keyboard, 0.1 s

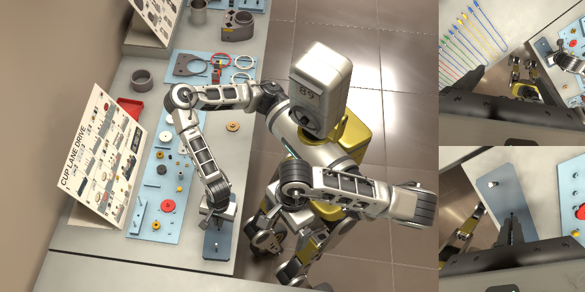R -16 1406 712, 0 100 1, -96 0 28, 5. L 142 1008 501, 0 100 0, -52 0 85, 110. Base. Camera 1482, -1 81 59, 100 1 0

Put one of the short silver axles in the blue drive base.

R> f1 x4
